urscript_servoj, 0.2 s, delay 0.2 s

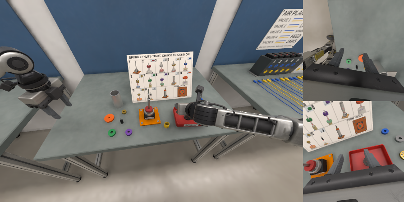R joints 55 51 -82 125 12 -74 -99, 473 -166 111, 76 2 -65, 2 -100 0, 63. L joints 113 76 -116 110 94 -85 117, 388 371 181, 0 0 -100, 99 -10 0, 58. Torso joints 485. Base. Head 0 46. Camera 121 0 509, 70 0 -72, 0 -100 0
servoj([0.9582, 0.8885, -1.4375, 2.1861, 0.2033, -1.2972, -1.7204]) # right
rq_move(110) # right
servoj([1.9636, 1.3313, -2.0188, 1.9189, 1.6322, -1.4795, 2.0337]) # left
rq_move(121) # left
set_torso([0.485])
set_base([0.000, 0.000, 0.0000])
set_head([-0.0006, 0.8021])

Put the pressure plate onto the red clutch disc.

servoj([0.9537, 1.0886, -1.3978, 2.0689, 0.2721, -1.0548, -1.7589]) # right
set_head([-0.0024, 0.8011])
